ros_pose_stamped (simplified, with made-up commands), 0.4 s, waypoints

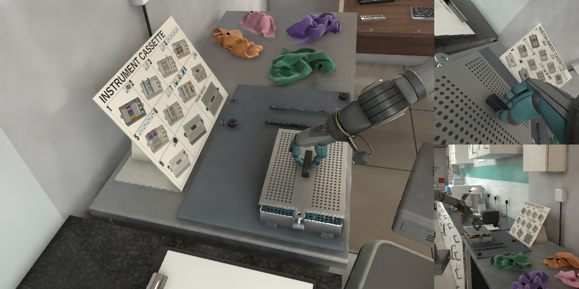R 372 261 92, 7 -9 -99, 98 20 5, 11, tips 12 27 104, 17 50 105, 4 52 105. Base. Camera 189 779 642, 48 -57 -67, -82 -56 -11
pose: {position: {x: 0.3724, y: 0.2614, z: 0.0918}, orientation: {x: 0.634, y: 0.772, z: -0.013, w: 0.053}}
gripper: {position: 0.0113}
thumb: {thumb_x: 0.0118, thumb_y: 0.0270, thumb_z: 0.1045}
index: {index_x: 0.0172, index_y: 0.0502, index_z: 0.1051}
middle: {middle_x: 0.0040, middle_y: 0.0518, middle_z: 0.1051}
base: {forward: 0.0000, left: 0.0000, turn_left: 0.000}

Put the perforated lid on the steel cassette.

pose: {position: {x: 0.3713, y: 0.2621, z: 0.0905}, orientation: {x: 0.633, y: 0.772, z: -0.011, w: 0.057}}
gripper: {position: 0.0000}
thumb: {thumb_x: 0.0126, thumb_y: 0.0431, thumb_z: 0.0992}
index: {index_x: 0.0169, index_y: 0.0410, index_z: 0.1019}
middle: {middle_x: 0.0041, middle_y: 0.0442, middle_z: 0.1020}
base: {forward: 0.0001, left: 0.0000, turn_left: 0.000}
